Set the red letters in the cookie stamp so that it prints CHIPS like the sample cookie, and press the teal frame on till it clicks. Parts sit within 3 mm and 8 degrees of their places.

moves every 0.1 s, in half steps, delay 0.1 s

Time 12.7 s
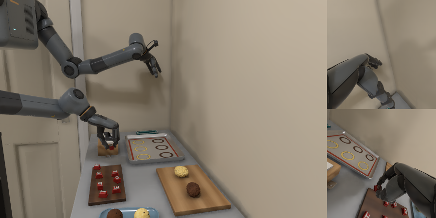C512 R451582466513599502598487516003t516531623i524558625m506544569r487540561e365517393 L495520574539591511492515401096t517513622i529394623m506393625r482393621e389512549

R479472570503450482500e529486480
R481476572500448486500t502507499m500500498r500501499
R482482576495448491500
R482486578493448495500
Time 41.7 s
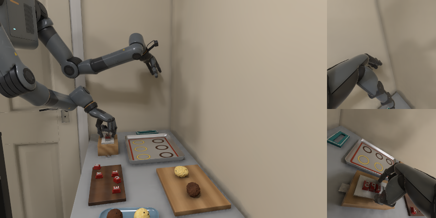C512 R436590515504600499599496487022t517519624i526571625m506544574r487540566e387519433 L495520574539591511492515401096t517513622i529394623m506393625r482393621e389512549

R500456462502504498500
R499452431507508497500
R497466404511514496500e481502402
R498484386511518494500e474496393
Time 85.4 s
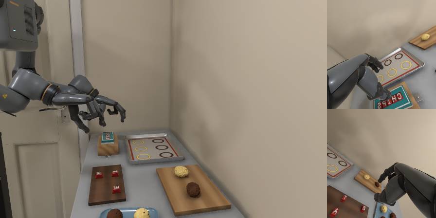C512 R446554428542591501590458515019t517522624i526570625m506544575r487540566e364478356 L445572511520598494405518473067t517495624i527411624m506411625r487460566e330522543

L522472489494496485500e513502508
L509482497
L502492498498500498500
hold
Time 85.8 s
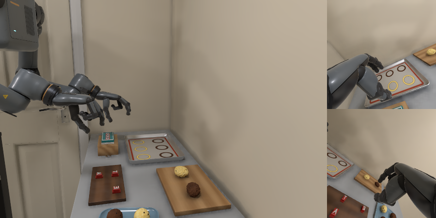C512 R447554428542591501590458515019t517522624i526570625m506544575r487540566e364478356 L452564507535593490410531468067t517495624i527411624m506411625r487460566e333523544

hold
hold
hold
hold
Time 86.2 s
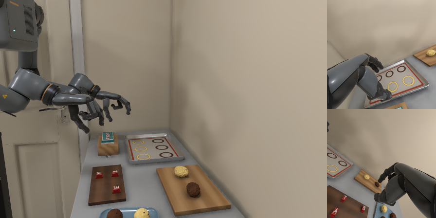C512 R446554428542591501590458515019t517522624i526570625m506544575r487540566e364478356 L453564506536593490410531468067t517495624i527411624m506411625r487460566e334523544

L498500502
hold
hold
hold
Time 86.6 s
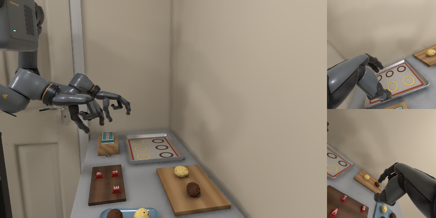C512 R446554428542591501590458515019t517522624i526570625m506544575r487540566e364478356 L452564507536593490410531468067t517495624i527411624m506411625r487460566e333523544

hold
hold
L500500500
hold
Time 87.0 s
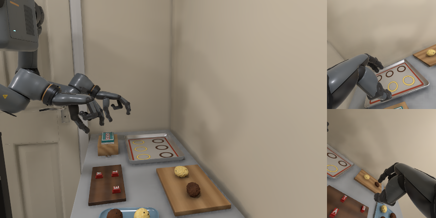C512 R447554428542591501590458515019t517522624i526570625m506544575r487540566e364478356 L452564506536593490410531468067t517495624i527411624m506411625r487460566e333523544

hold
hold
hold
hold
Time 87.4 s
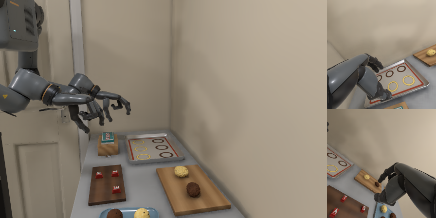C512 R446554428542591501590458515019t517522624i526570625m506544575r487540566e364478356 L452564506536593490410531468067t517495624i527411624m506411625r487460566e333523544

done
